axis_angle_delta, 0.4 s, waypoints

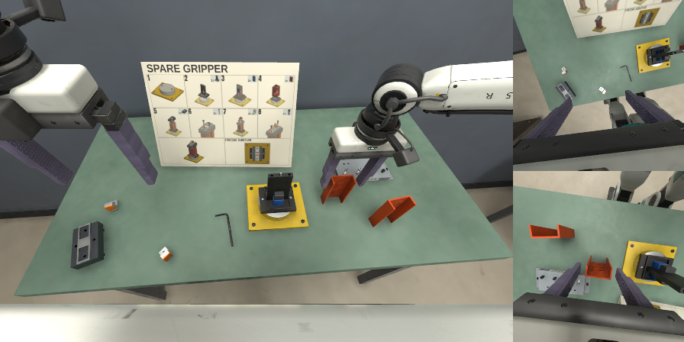R 437 -218 901, 0 0 -100, -6 100 0, 84. L 334 238 1079, 0 0 -100, 0 -100 0, 128. Base. Head 0 54. Camera 143 0 1355, 58 0 -81, 0 -100 0

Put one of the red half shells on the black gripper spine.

right position: 0.0 0.2 -1.0; rotation: -0.60 0.41 -0.68 0.7
left position: 0.0 0.0 0.0
base: 0.0 0.0 0.0
head: 0.1 -0.1
